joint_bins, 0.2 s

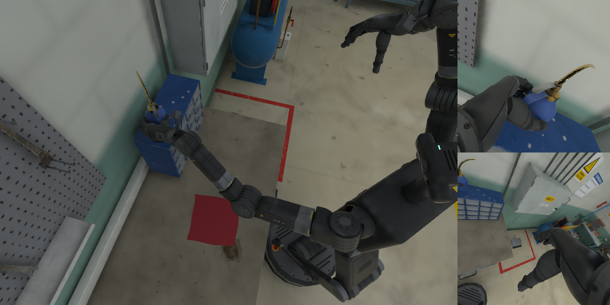R joints 153 -9 -82 25 -81 114 -142, 370 25 719, 0 0 -100, 100 0 0, 96, tips 15 -12 123, 21 106 124, 4 106 125, -13 107 122, -28 104 102. L joints 65 35 0 57 16 -54 76, 707 569 383, 87 -25 -42, -27 -96 0, 69, tips 15 -3 125, 21 -86 126, 4 -86 125, -13 -82 122, -27 -84 109. Torso joints 360. Camera 84 637 1169, 39 -27 -88, -51 -86 4

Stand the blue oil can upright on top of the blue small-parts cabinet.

128 128 128 128 128 128 128 255 128 128 128 128 128 128 128 128 128 128 128 128 128 128 128 127 128 129 124 132 132 123 143 128 128 128 128 128 128 128 128 128 128 128 128 128 128 128 128
